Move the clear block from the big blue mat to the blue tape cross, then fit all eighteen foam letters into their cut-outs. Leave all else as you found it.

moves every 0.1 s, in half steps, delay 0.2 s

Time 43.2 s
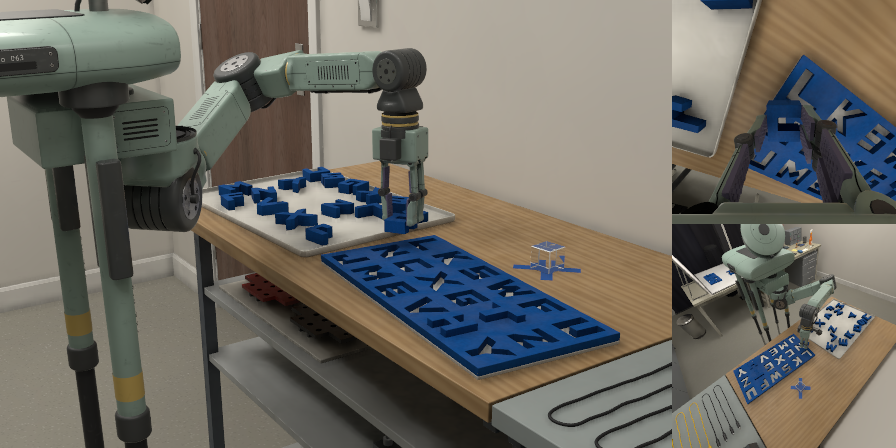C517 R529610611501600496587497450040e459561670

R562500397496468499500e596512437
R562502397496468499500e585502431
R560500397496468499500e575490422
R560498395496468499500e570488415
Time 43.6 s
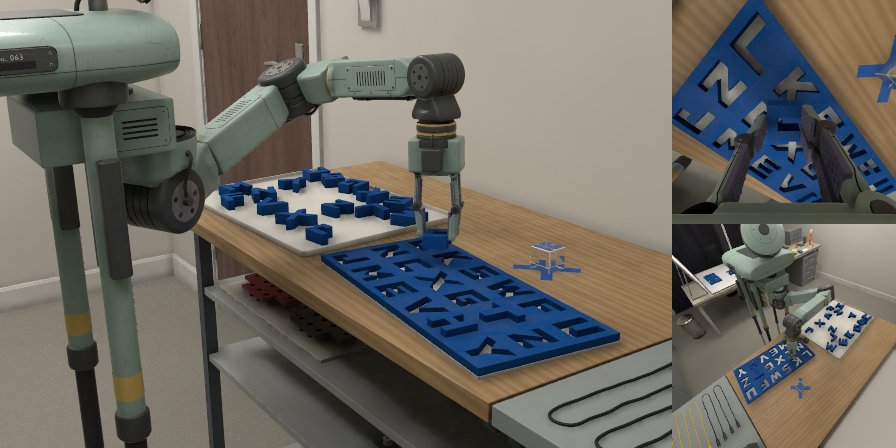C517 R541610591502600494595497470040e481563658

R562500397496468499500e565492412
R562500397496468499500e559496409
R562500397496468499500e554500403
R562500395496468499500
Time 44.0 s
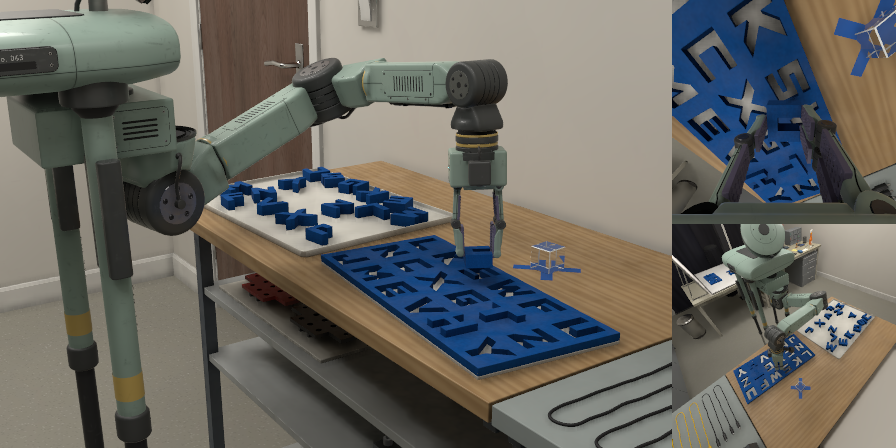C517 R555610566502600492600497497040e497561639

R562500397496468499500
R563502399496468499500
R563506401496468499500
R552514415496472499500
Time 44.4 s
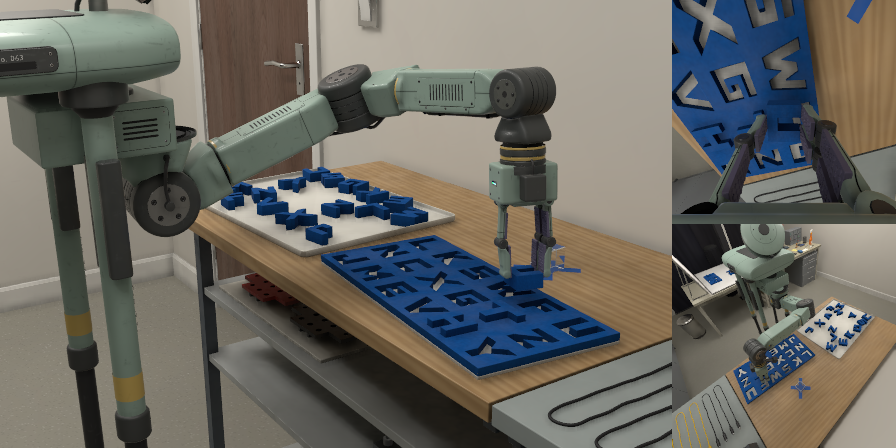C517 R568610543503600491598499521040e508562617

R539520435496478499500
R523524468497488497500
R510524490
hold
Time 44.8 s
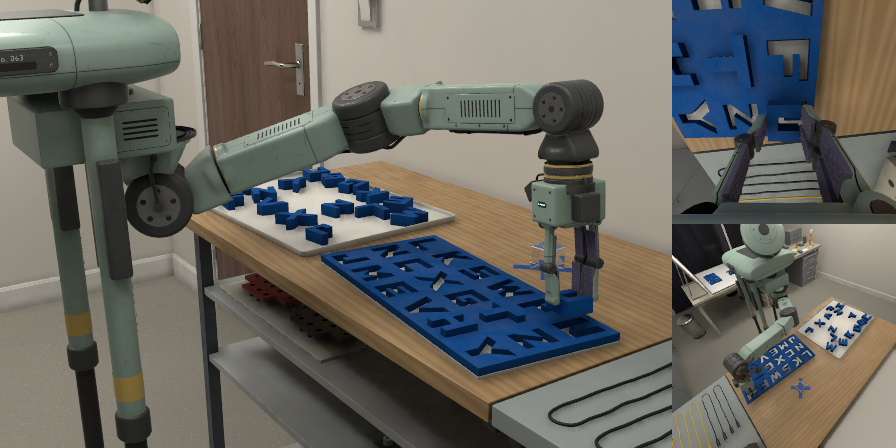C517 R579613525504599489592501540040e513566594

R502504502498500498500
hold
hold
hold
